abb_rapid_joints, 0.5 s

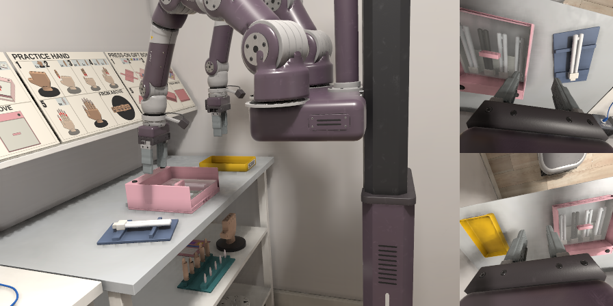R joints 18 30 19 111 3 18 -20, 397 -292 196, 2 1 -100, 0 100 1, 40. L joints -24 45 20 86 -7 23 31, 481 15 152, 11 1 -99, 0 100 1, 66. Torso joints 805. Base. Camera -149 983 425, 37 -90 -22, -93 -36 -8
T_ROB_R: MoveAbsJ [17.5,30.0,19.1,111.2,2.8,18.4,-20.2], vmax, fine, tool0;
T_ROB_R: g_MoveTo 40.2;
T_ROB_L: MoveAbsJ [-23.9,44.9,20.3,86.1,-7.5,23.1,30.7], vmax, fine, tool0;
T_ROB_L: g_MoveTo 66.0;
Set_torso [805.0];
Set_base [0.0,0.0,0.0];

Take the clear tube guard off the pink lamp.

T_ROB_R: MoveAbsJ [23.0,44.8,16.8,94.4,3.8,20.3,-26.7], vmax, fine, tool0;
T_ROB_L: MoveAbsJ [-38.5,51.2,21.7,75.2,-24.3,22.4,60.1], vmax, fine, tool0;
Set_base [0.2,0.0,0.0];
